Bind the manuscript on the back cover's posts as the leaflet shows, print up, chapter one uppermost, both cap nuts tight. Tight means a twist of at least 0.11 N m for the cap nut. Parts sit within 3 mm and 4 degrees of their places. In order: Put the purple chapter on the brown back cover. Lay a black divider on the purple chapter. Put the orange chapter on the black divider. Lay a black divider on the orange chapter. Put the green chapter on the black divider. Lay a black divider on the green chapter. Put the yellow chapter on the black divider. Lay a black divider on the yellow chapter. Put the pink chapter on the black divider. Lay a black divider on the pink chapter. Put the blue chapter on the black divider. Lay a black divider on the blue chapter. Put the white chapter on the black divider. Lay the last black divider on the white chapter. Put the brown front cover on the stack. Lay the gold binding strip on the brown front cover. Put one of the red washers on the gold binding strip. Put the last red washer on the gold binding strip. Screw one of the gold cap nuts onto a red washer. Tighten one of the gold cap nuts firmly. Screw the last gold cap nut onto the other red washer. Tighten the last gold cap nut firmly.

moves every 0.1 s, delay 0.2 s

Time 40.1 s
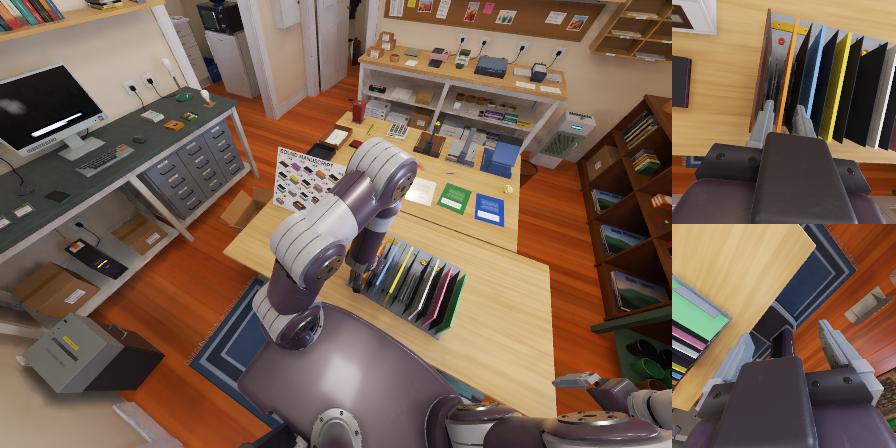C553 R631652242500600500540500408094e591539237 L532675344527586543584501446030e518557320 E533554

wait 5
L498501500
hold
hold
hold
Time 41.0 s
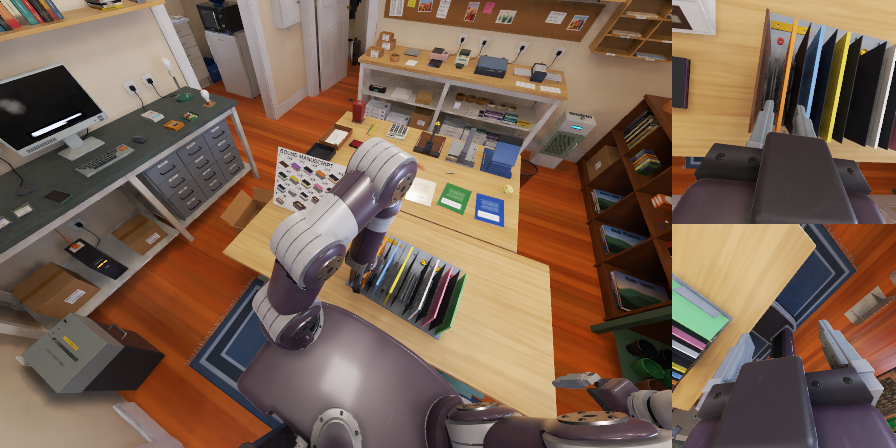C553 R631652242500600500540500408094e591539237 L532675344527586542584500446030e518557320 E533554

L509518514500500500487
L518534528
L519539531
L516533526
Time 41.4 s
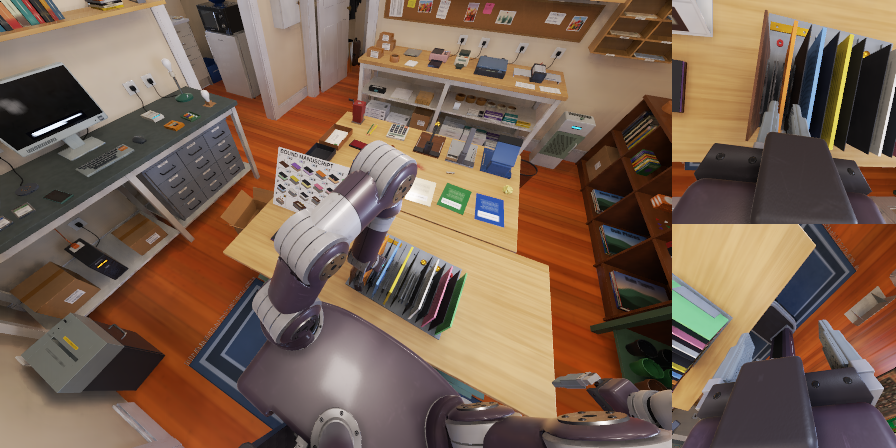C553 R631652242500600500540500408094e591539238 L535680349527586542584500446017e520560323 E533554

L509522516500500499500
L503510506500500499483
hold
hold
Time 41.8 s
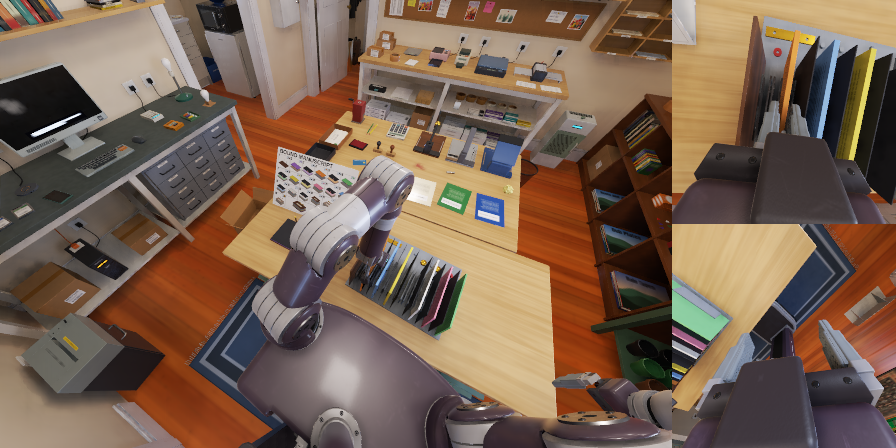C554 R631652242500600500540500408094e590539237 L540692357527587542584500446006e524574331 E533554

hold
hold
hold
hold
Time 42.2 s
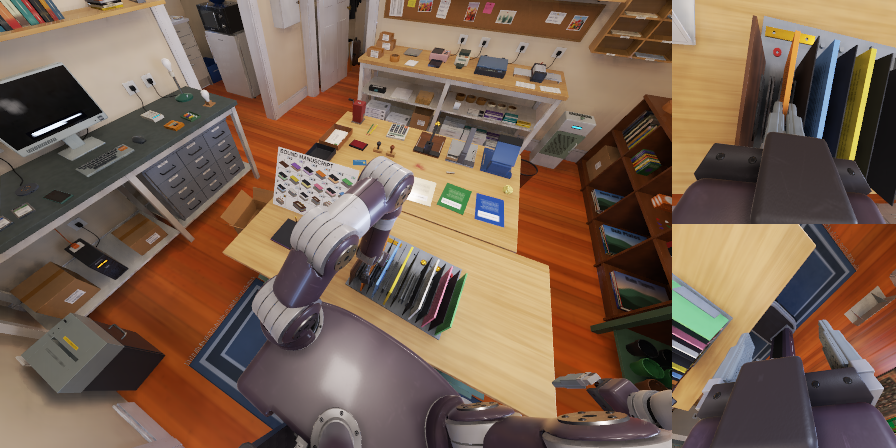C553 R631652242500600500540500408094e591539237 L541692358527587542584500446006e524574332 E533554

L499488500
L499472500
L499454500
L499441500
L501435502501500498500
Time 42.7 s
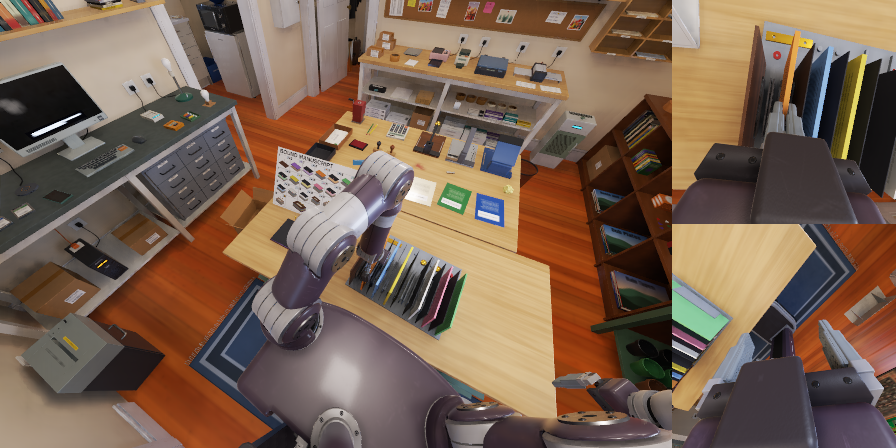C554 R631652242500600500540500408094e591539237 L541686358527587542584500446006e522568329 E533554

L501440508503499497500
L494450527507496496500
L484462545510494495500
L470479552511494497500
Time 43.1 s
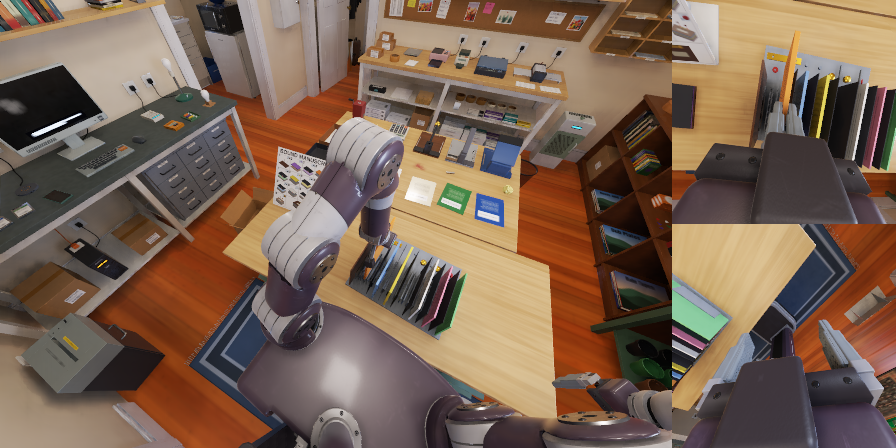C553 R631652242500600500540500408094e591539237 L541659359528585544584499446006e509546317 E533554

L458492552512496501500
L450499548513500506500
L446504542513505509500
L444509534514510510500
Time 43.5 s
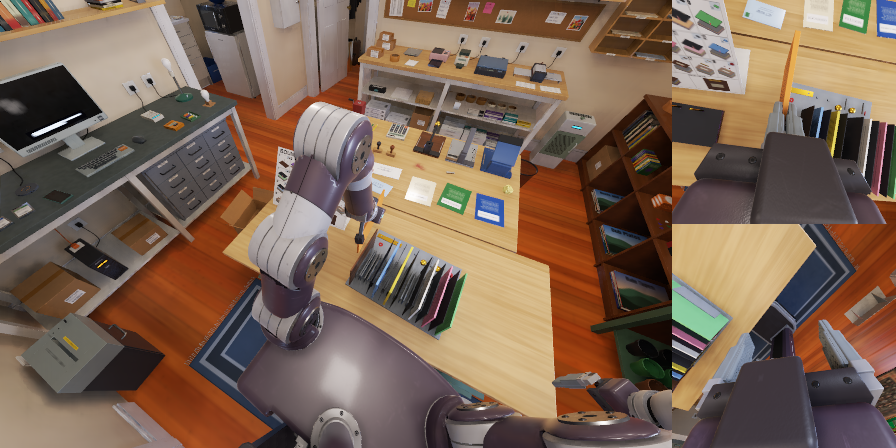C554 R631652242500600500540500408094e591539237 L529649380528577558588504452006e499543320 E533554

L442515526513513511500
L442520517513515511500
L442524510515519509500
L447523507518521506500
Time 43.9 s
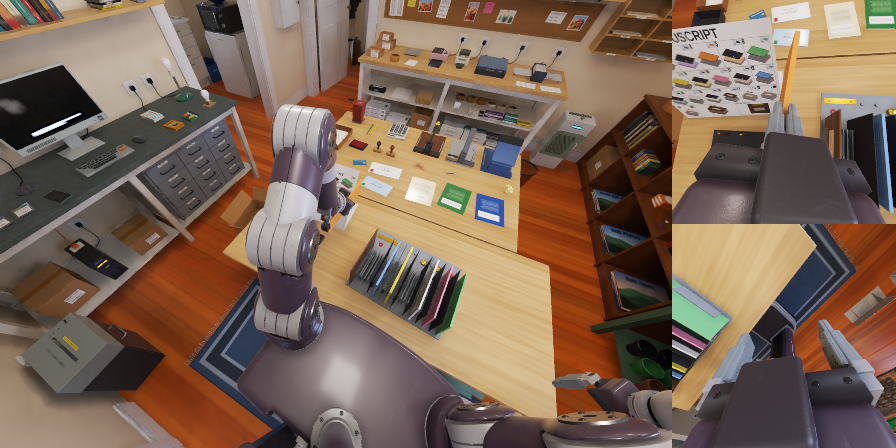C554 R631652242500600500540500408094e591539237 L509651394526569567580523445006e486550332 E533554

L450519505522522503500
L451512505529522502500
L449506504534522502500
L448505498536520503500
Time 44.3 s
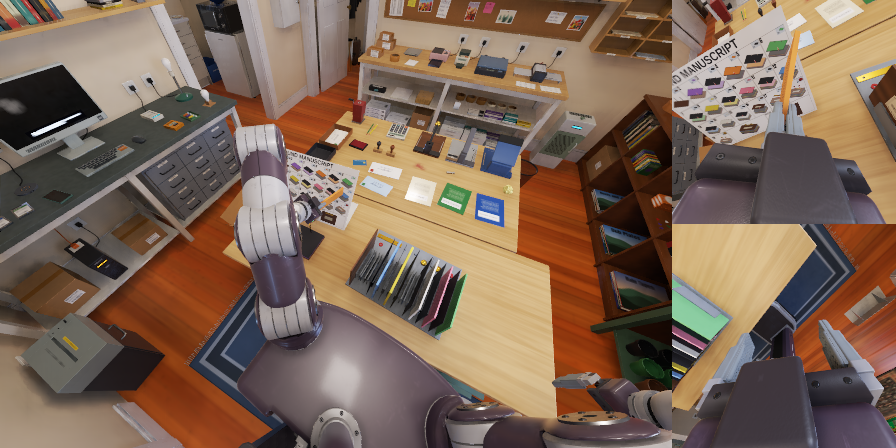C554 R631652242500600500540500408094e591539237 L483662399544552573554550432006e461566343 E533554

L449509490537519505500
L453517479536519507500e448561487
Re496499500 L458528470534518509500e459564483
L468541472528515509500
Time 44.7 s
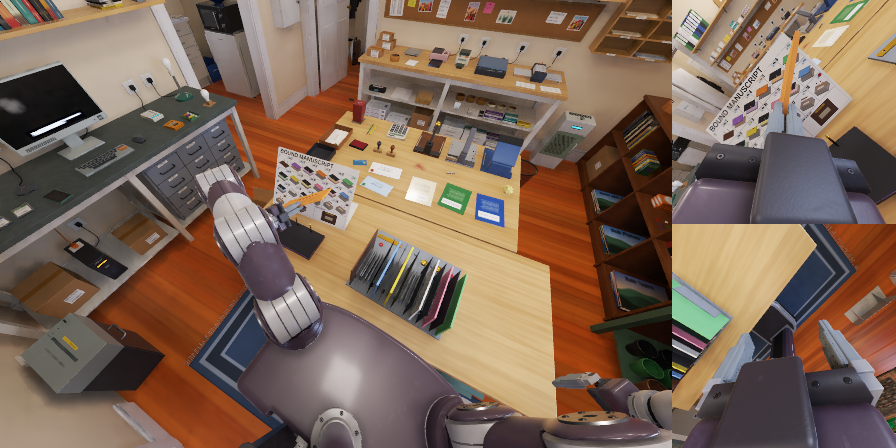C554 R631652242500600500540500408094e592539237 L464664399565519574533580450006e433592342 E533554

L478551478521511510500
L492549489515507509500
L502540498510505508500
L506527502505503505500
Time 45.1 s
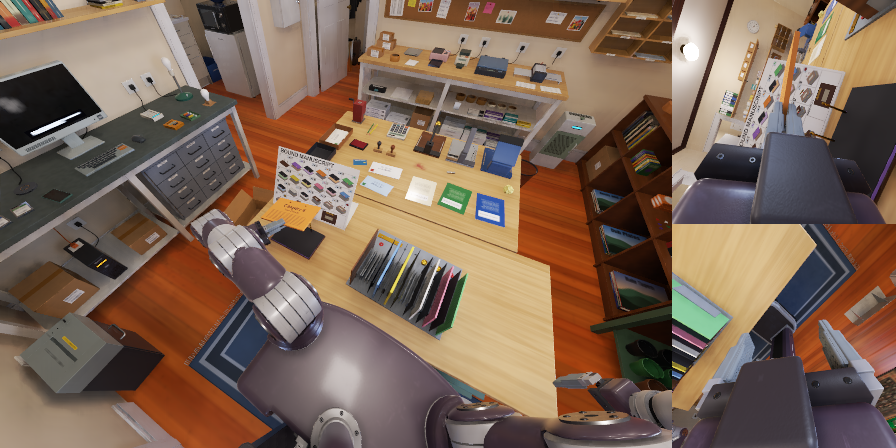C554 R631651242500600500540500408094e592538237 L447681386584498555509599490006e421622335 E533554

L505515503502501503500
L503507502
L501502501501499500500
hold
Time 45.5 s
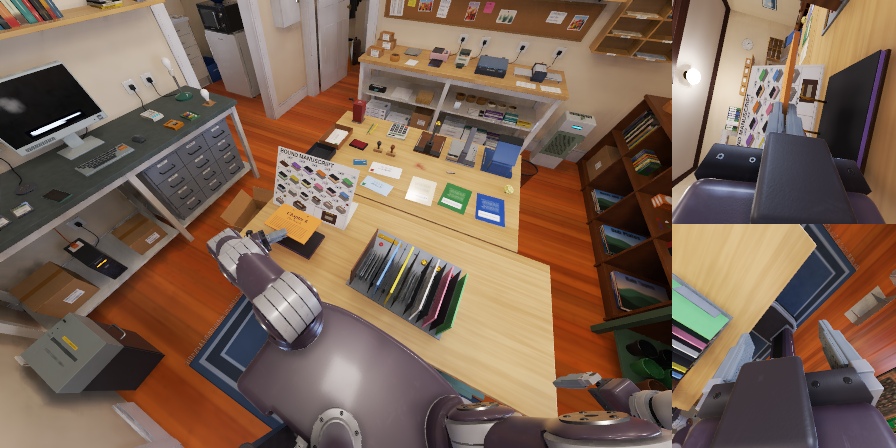C554 R631651242500600500540500408094e591538237 L447694385587500549501600499006e424637333 E533554

hold
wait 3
L501500499
hold
L501500499
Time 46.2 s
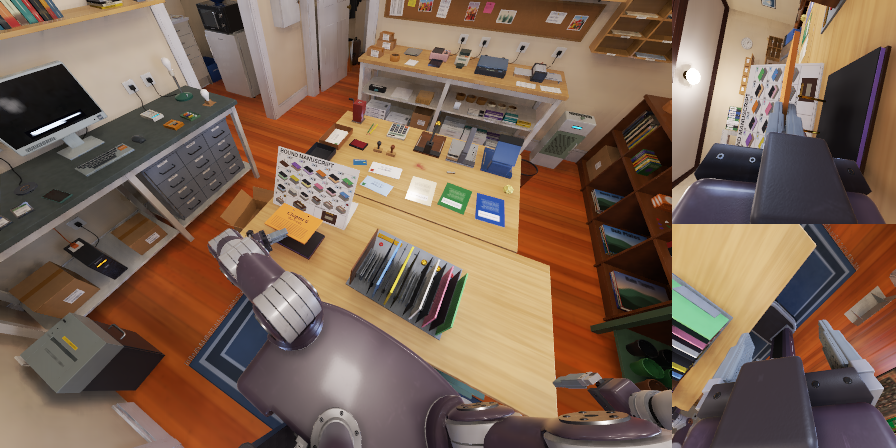C554 R631651242500600500540500408094e591538237 L448694386587500550500600500006e424637333 E533554

hold
hold
L501511497501499500500
L502521495
L501520497
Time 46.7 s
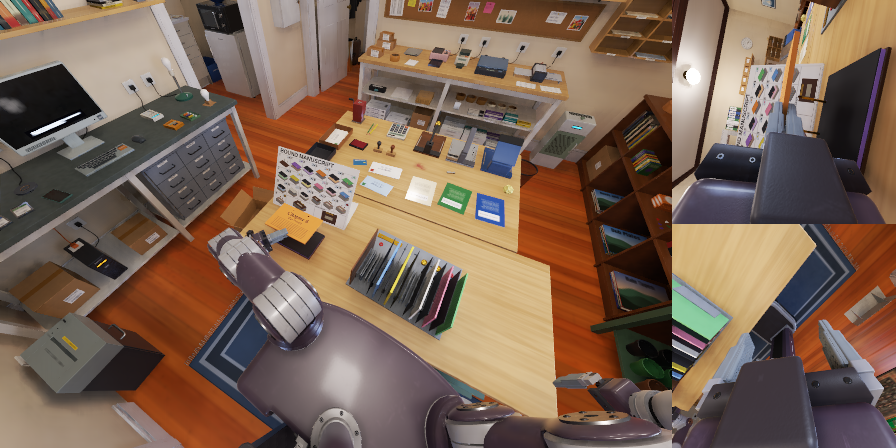C554 R631651242500600500540500408094e591538237 L448694386587500550500600500006e424637333 E533554

L500516499500499500500
L500513499
L500510499
L500506499
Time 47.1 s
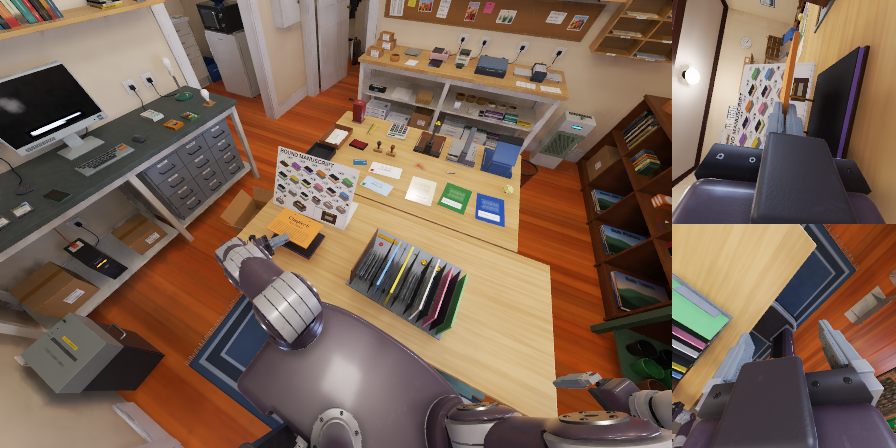C554 R631651242500600500540500408094e591538237 L448702385586500551500600500006e427646330 E533554

hold
L499502500
hold
L500502500500500500500
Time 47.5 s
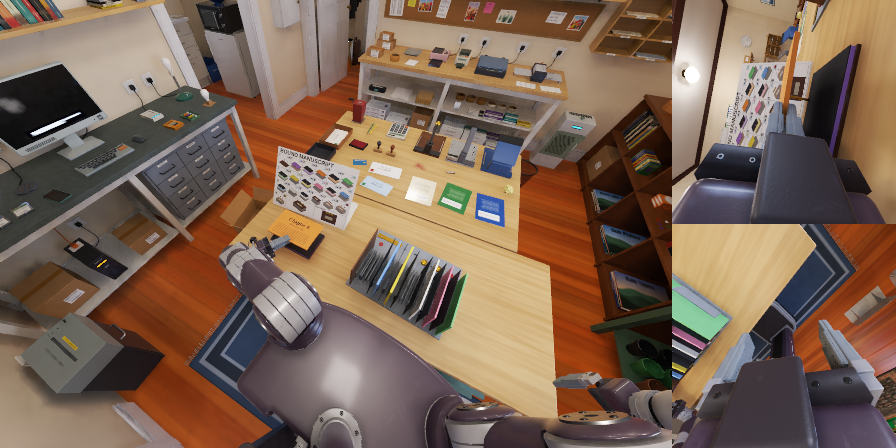C554 R631651242500600500540500408094e591538237 L448704385586500551500600500006e428649329 E533554

L500509500497500502500
L500516500494500503500
L500520500493500504500
L500520501493500505500
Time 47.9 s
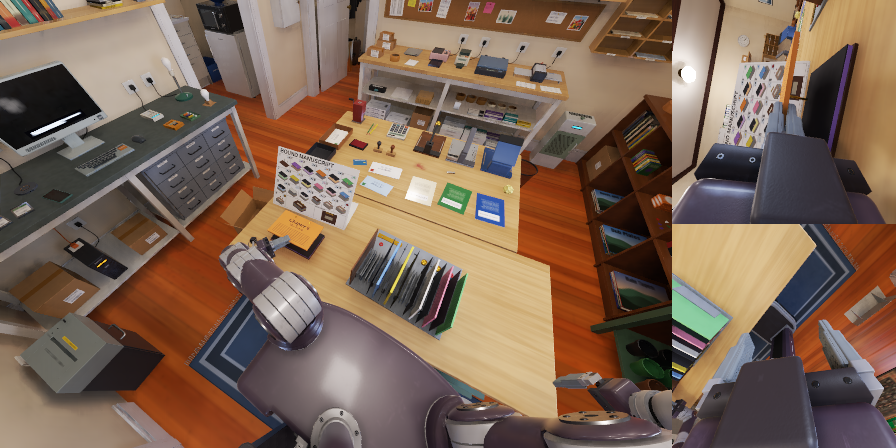C554 R631651242500600500540500408094e591538237 L448706385586502551499600498006e428650329 E533554

L500516500495500504500
L500511500497500502520
L500506500498500501500
hold
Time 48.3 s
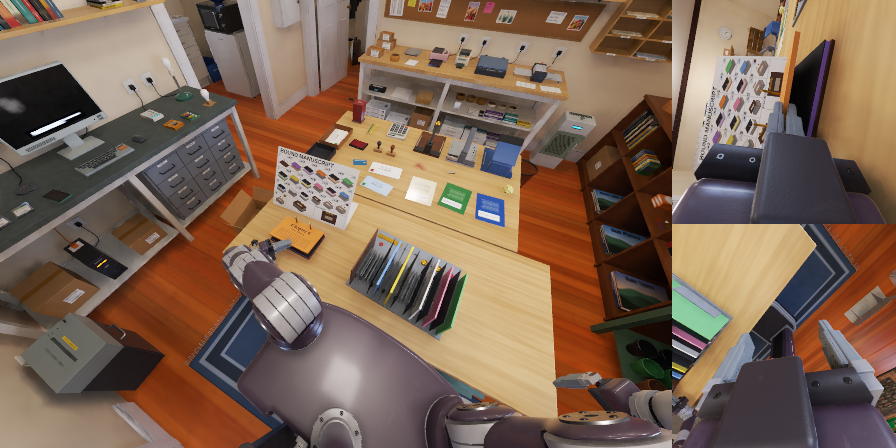C554 R631651242500600500540500408094e591538237 L449713385585513550493599487006e429653328 E533554

hold
hold
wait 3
L499502500
hold
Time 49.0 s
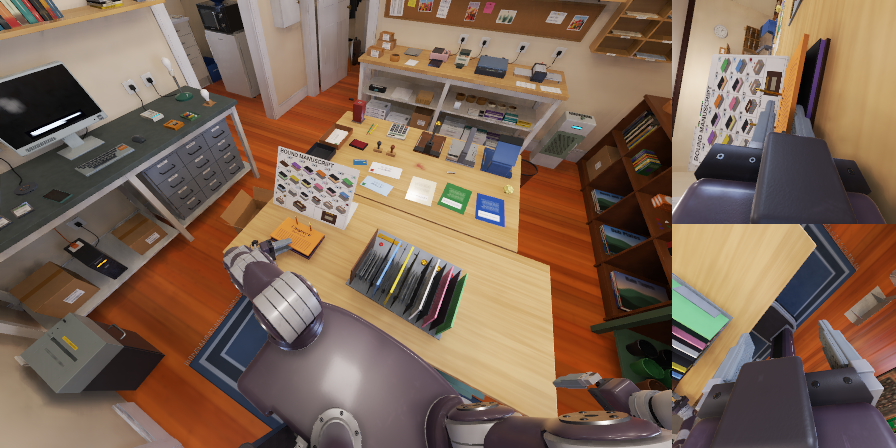C554 R631651242500600500540500408094e591538237 L449715385585514550492599486027e430653328 E533554

hold
hold
L494501491
L489501483
L488501481
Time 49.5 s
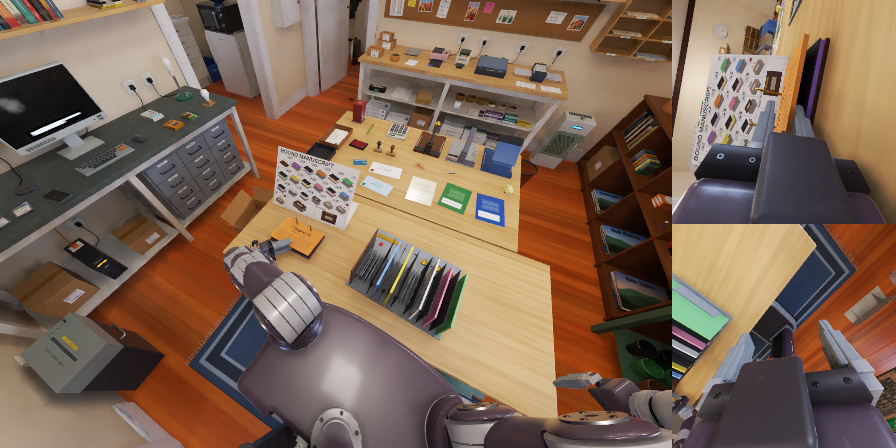C554 R631651242500600500540500408094e591538237 L448715385585514550492599486027e430654328 E533554

L490500483500500500503
L493497489500500499500
L497494496498499498500
L502482498495499494500
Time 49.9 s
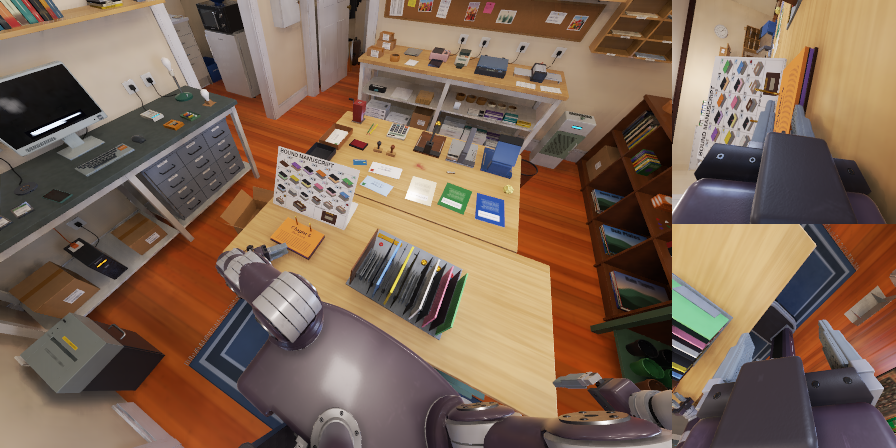C553 R631651242500600500540500408094e591538237 L444715378585514551492599486030e426651325 E533554

L506469499492498490500
L518459504488498487500
L531455511485498485500
L539459519481494485500
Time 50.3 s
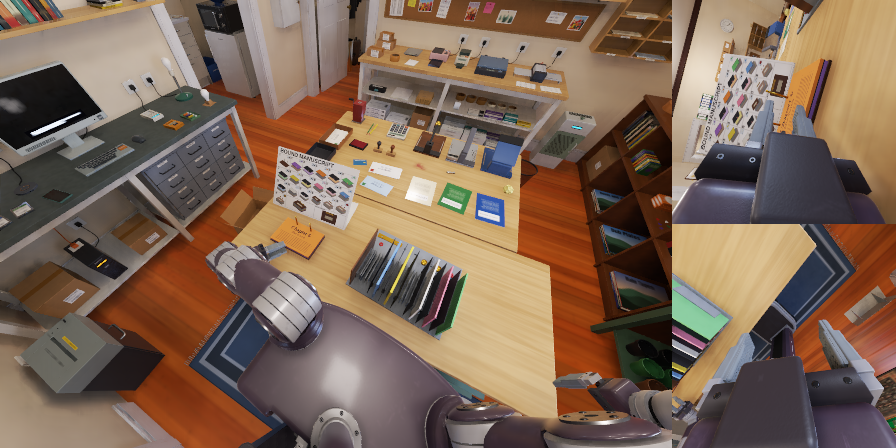C554 R631651242500600500540500408094e591538237 L445706376585510552501598479030e421642327 E533554

L544467525476491486500
L549476525471488487500
L552485519468486489500
L555494510465486491500
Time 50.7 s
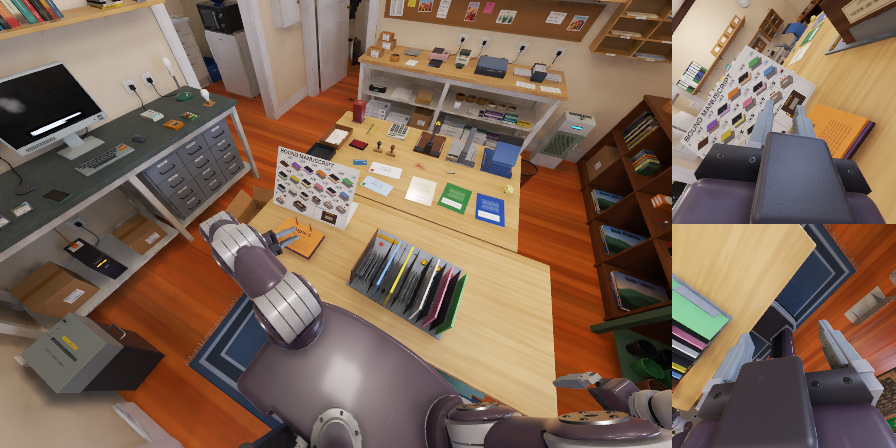C553 R631651242500600500540500408094e591538237 L460689385581508558525585453030e426619339 E533554

L556501501463485493500
L554506491462484497500
Re496498499 L550508484463484501500e565454516
L546505480467483504500
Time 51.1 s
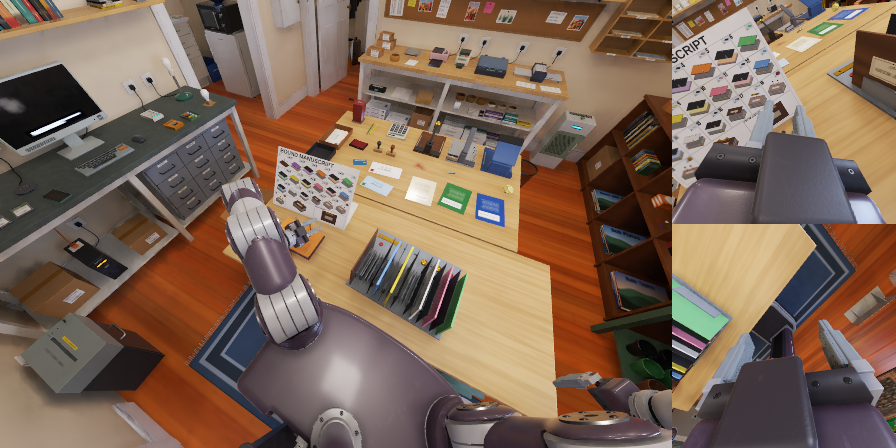C554 R631651242500600500540500408094e591538237 L484685390569530566550547427030e445601350 E533554

L540499479473482506500
L537493479478481506500
L536487480484482506500
L537481476488482504500
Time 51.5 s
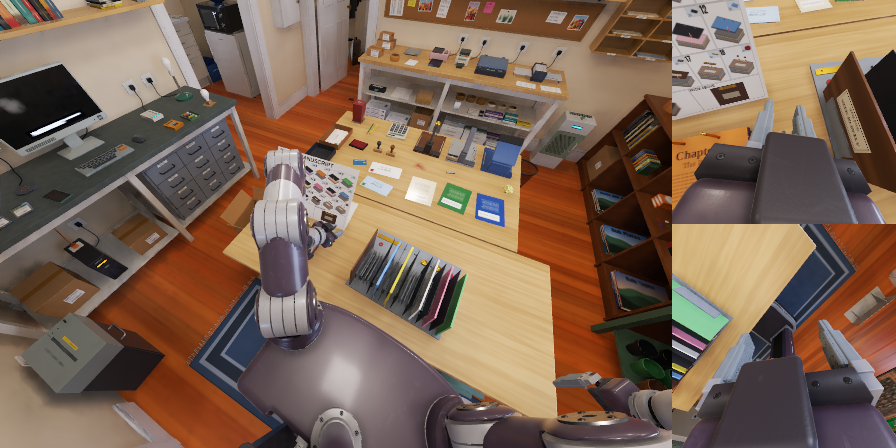C554 R631651242500600500540499408094e591538237 L504686383550564559569511429030e475582354 E533554

L537479470490483502500
L535480462491486500500
L533481455492490500500
L532484450494498500500
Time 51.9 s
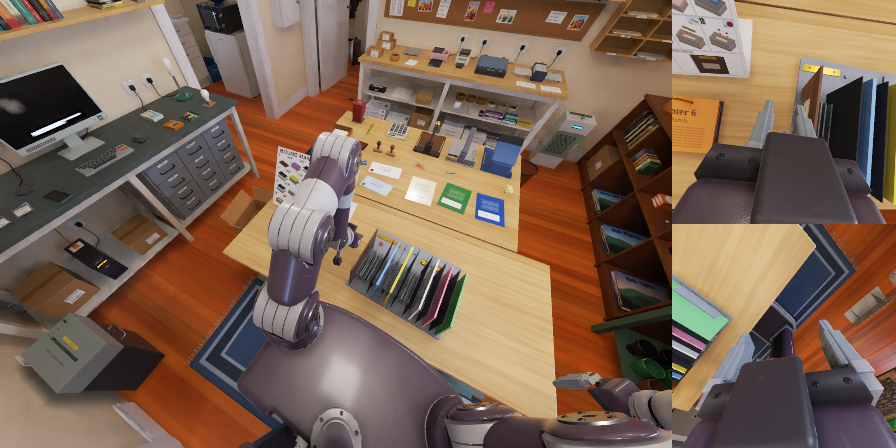C554 R631651242500600500540500408094e590538237 L520679372530578555586503449030e503566341 E533554

L530489449496505500500
L521498456496509502500
L512506465496510503500
L504509479497507502500
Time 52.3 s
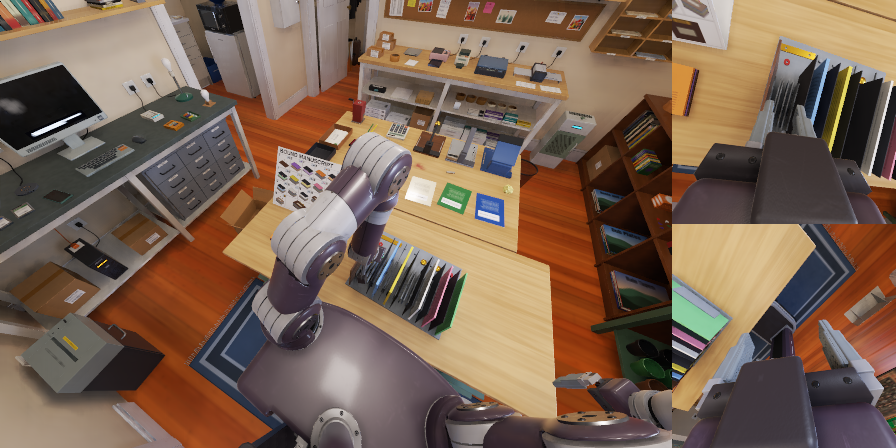C553 R631651242500600500540500408094e590538237 L534671351526583549589499454030e518556321 E533554

L500509491498503502500
L499506498
hold
hold
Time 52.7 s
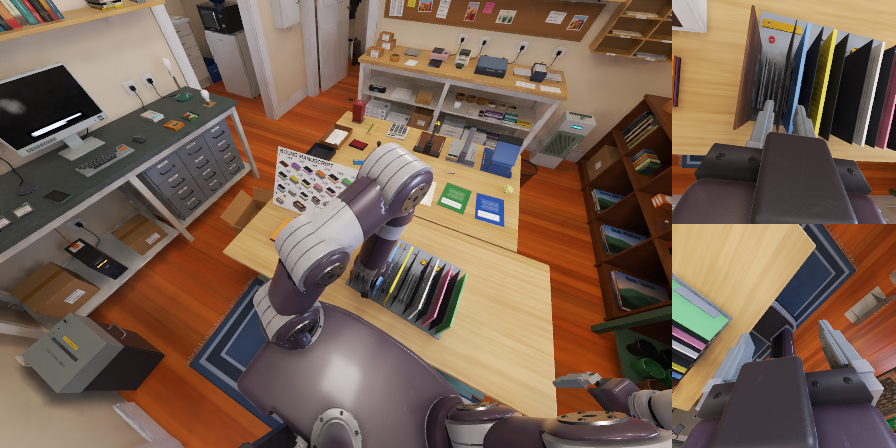C553 R631651242500600500540500408094e590538237 L538673340527586543585500447030e523556315 E533554

hold
hold
hold
L498501500
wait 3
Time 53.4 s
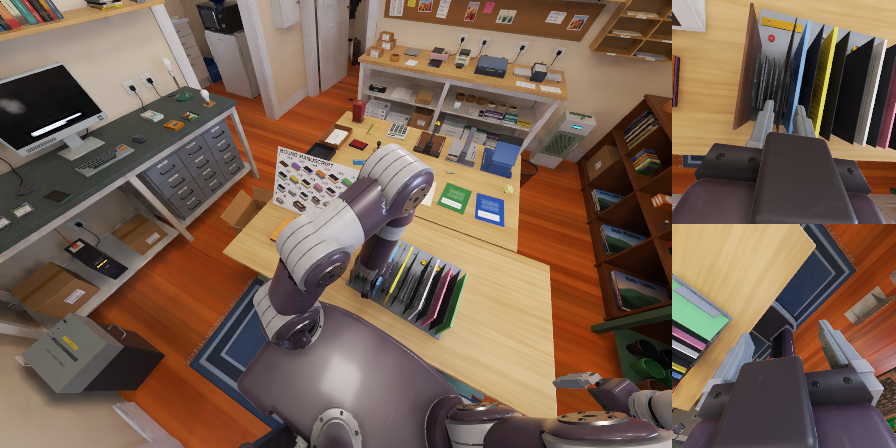C553 R631651242500600500540500408094e590538237 L538674340527587542584500446030e523557315 E533554

L508517515500500500482
L517534528
L519538530
L516533526500500499500
L509522515
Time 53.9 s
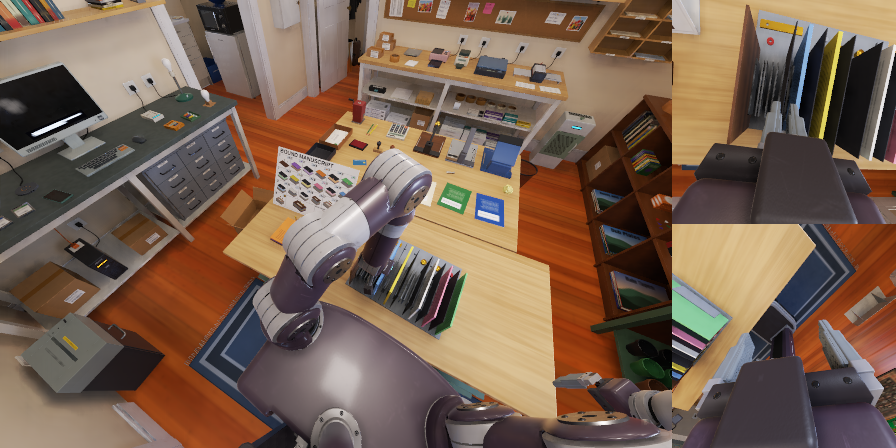C553 R631651242500600500540500408094e591538238 L541679345527587542584500446012e526564321 E533554

L502510505500500499488
L499504500
hold
hold
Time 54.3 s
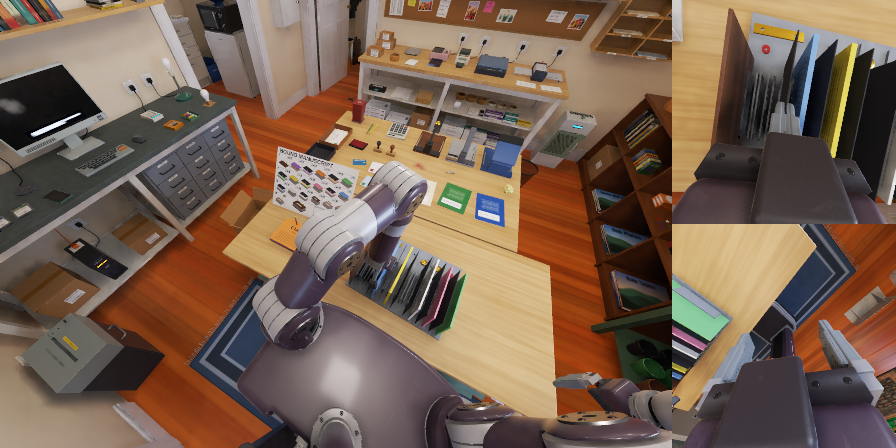C554 R631651242500600500540500408094e590538236 L546691353527587542584500446001e529573326 E533554

hold
L499489500
L500473500500500499500
L500455499
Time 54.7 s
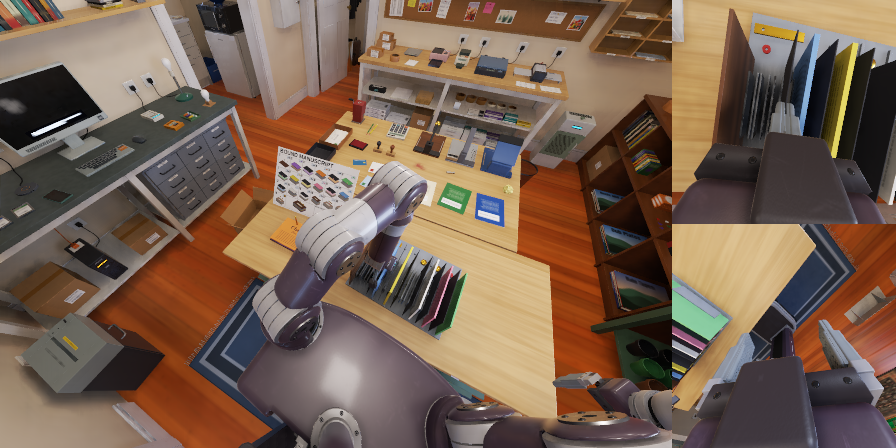C553 R631651242500600500540500408094e591539237 L546691354527587542584500446001e529573327 E533554

L499443499
L499438499
L500438501500500499500
L504440511504499496500
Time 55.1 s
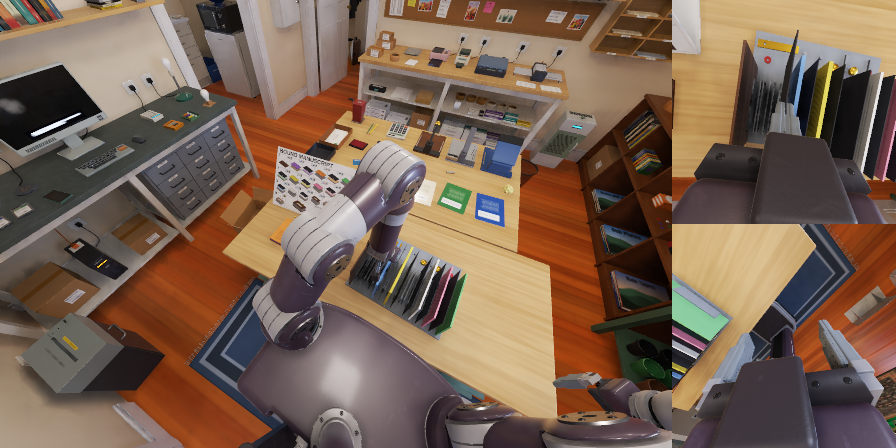C554 R631651242500600500540500408094e590538237 L546673354527586542584500446001e520556320 E533554

L505445524508498492500
L495455538511496493500
L481467548512494495500
L468479553512494499500
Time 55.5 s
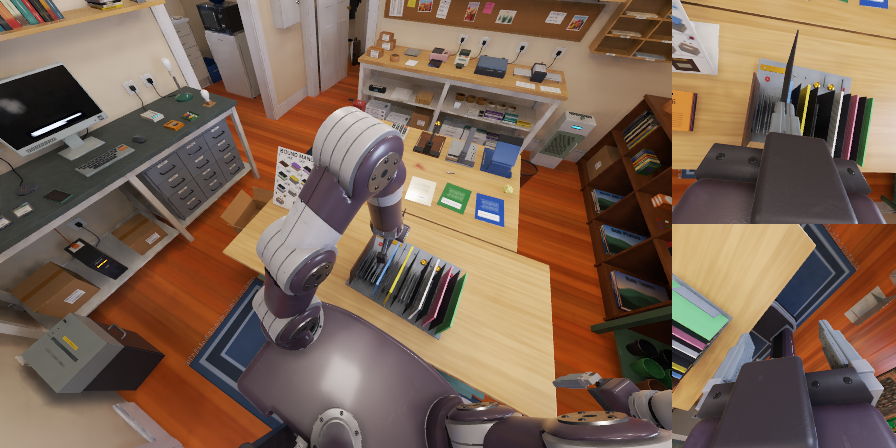C553 R631651242500600500540500408094e591539237 L548646359532582548585498447001e505539309 E533554

L458489551512496504500
L452496547513499508500
L448501543514501511500
L444506537514504513500
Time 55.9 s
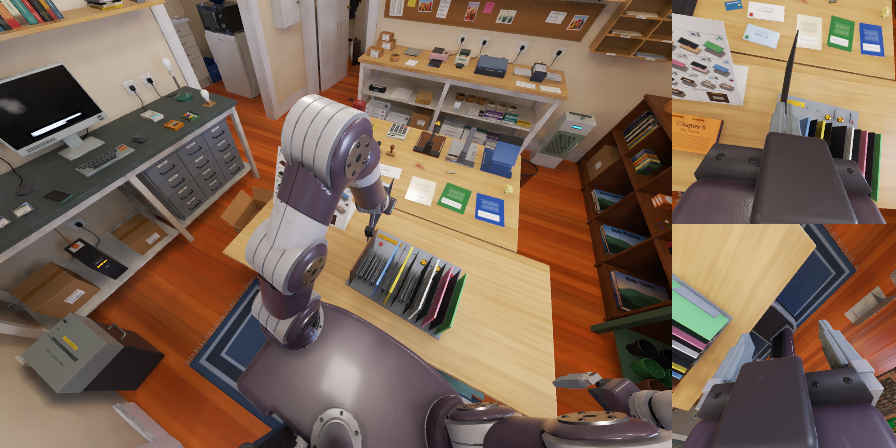C553 R631651242500600500540500408094e591538237 L536635380529572563588506453001e497538312 E533554

L442511532513507515500
L442517524511509515500
L441522518510511515500
L443528511510514514500
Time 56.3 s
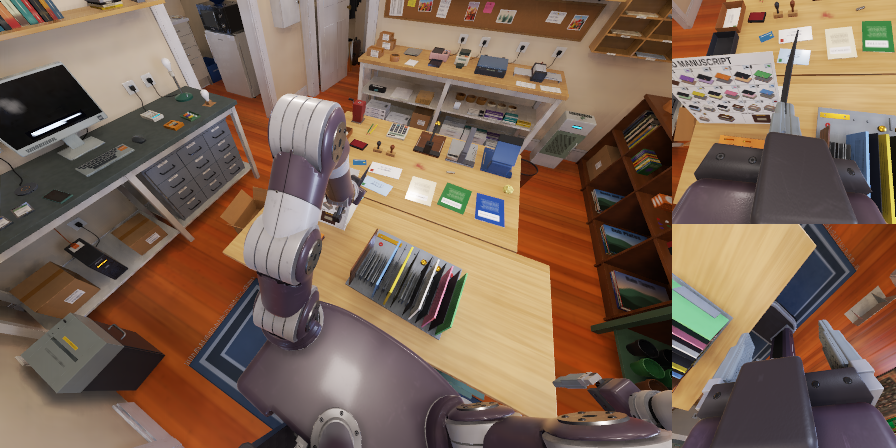C553 R631651242500600500540500408094e591538237 L513637397522563574581531450001e490542322 E533554

L447532506511517511500
L450533504514521508500
L453530503519523505500
L454523501525524502500
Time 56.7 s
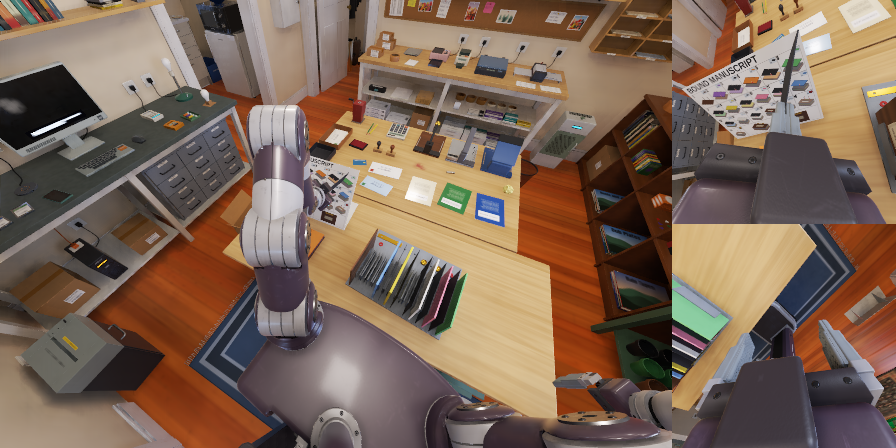C554 R631651242500600500540500408094e591538237 L492647402525558578563551442001e475552336 E533554

L452518498530525501500
L451516489533524502500
L453518479533523503500
L459526469531521504500
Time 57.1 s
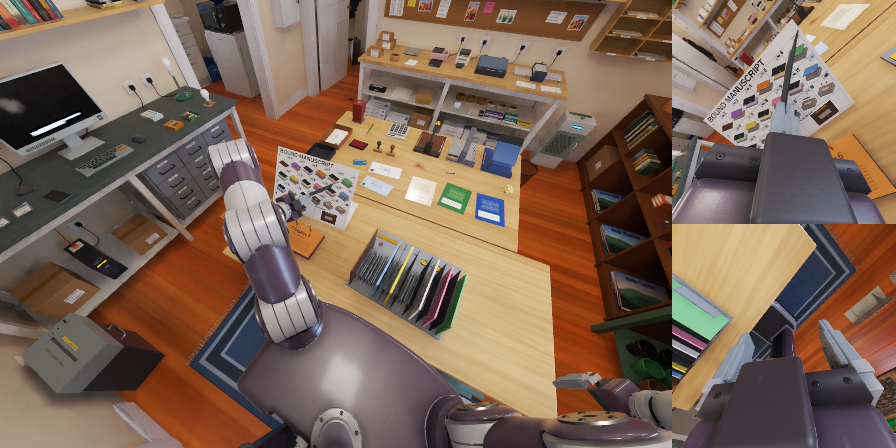C554 R631651242500600500540500408094e591538237 L469659403554530579535577447001e445576344 E533554

L466535464528520505500
L475545469522516507500
L483553478517511508500
L494549490512507507500
